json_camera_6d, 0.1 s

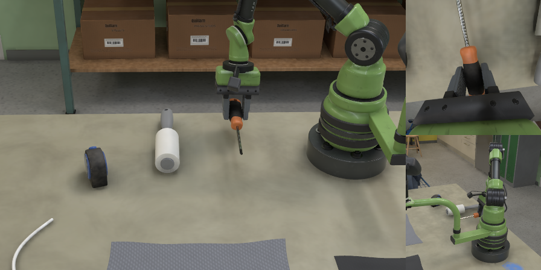R 74 -51 1362, -4 94 34, -100 -2 -7, 33. Camera 756, 2 -84 -54
{"arm": {"position": [0.074, -0.051, 1.362], "rotation": [0.056, 0.345, -0.937, -0.998, -0.016, -0.066], "gripper": 0.033}}

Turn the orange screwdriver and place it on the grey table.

{"arm": {"position": [0.069, -0.033, 1.394], "rotation": [0.063, 0.357, -0.932, -0.998, 0.010, -0.064], "gripper": 0.023}}
